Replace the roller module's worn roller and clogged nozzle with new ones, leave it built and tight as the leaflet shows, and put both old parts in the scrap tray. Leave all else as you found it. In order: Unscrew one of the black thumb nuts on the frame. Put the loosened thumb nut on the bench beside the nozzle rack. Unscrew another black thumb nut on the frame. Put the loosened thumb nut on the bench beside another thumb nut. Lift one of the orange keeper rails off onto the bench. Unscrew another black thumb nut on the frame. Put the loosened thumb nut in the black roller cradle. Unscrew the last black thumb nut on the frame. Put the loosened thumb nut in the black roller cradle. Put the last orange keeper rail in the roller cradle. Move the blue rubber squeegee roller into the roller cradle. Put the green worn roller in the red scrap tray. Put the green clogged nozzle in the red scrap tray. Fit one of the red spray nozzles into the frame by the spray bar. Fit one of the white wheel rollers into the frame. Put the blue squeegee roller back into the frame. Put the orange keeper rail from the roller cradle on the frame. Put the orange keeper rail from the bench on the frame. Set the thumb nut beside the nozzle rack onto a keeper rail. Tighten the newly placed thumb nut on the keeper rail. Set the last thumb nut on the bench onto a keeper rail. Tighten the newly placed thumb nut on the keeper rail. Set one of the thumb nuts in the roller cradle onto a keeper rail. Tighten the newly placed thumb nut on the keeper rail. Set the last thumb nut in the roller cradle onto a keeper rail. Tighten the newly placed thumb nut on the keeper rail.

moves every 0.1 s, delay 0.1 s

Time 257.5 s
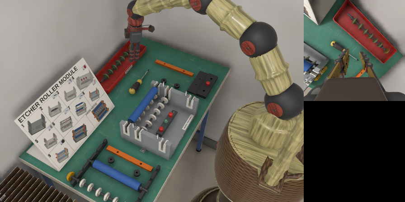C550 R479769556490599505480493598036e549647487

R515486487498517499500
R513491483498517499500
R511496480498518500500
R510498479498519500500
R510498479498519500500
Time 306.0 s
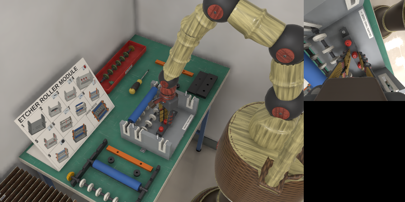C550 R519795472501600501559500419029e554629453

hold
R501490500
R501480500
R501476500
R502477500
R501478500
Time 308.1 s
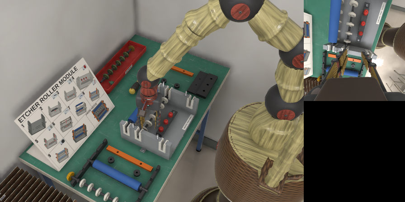C550 R498767445501600501598500478050e561614432

R480498471499483501500
R481499471499483500500
R480498471499483500500
R480499472499483500500
R480498472500483501500
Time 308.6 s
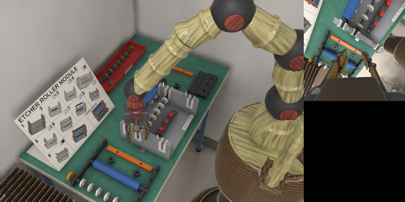C550 R487767429501600501599499510050e554617424

R480499472500483501500
R480498471499483501500
R480499471499483500500
R478504471499483500500
R477510470499483501500
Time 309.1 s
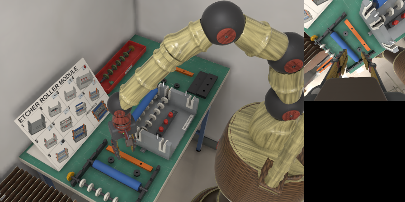C550 R475767413500600501591499542050e547621417

R477513469499483501500
R477513468500483501500
R477512468500483501500
R477512469499483501500
R477512469499483501500
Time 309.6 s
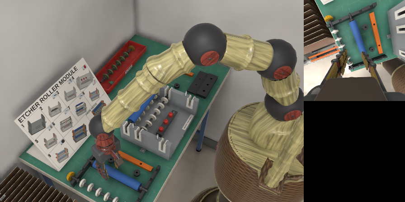C550 R462774395500600502573499569050e536632408

R479513471499484501500
R488517482499488501500
R497521494499493501500
R501523501499495501500
R503522502500495501500
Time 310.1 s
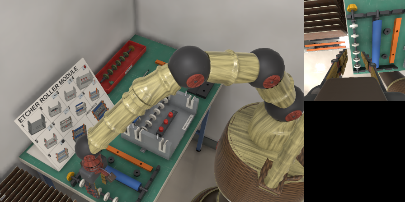C550 R453783383500600501554499584050e528643401

R502513501
R502503500
hold
hold
hold
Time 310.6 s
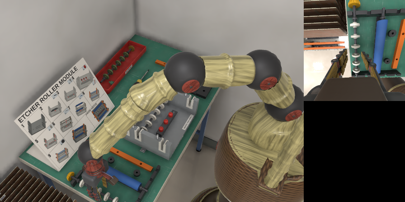C550 R453791384499600501549500587050e526647400

hold
R500506500
R500513500
R501516501
R501515501
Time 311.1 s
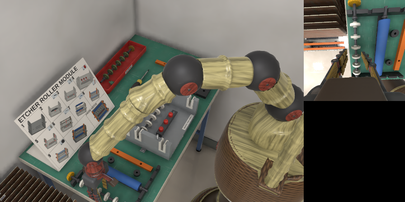C550 R453795384499600501549500587050e525649400

R501514501
R501513500
R501507500
hold
R502498501
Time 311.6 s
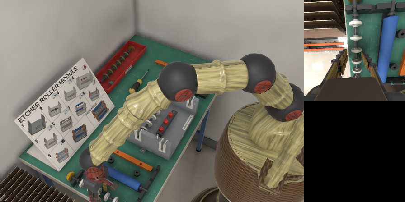C550 R452802384499600501549500587050e522654400

hold
hold
hold
R501498500500500500461
hold
hold
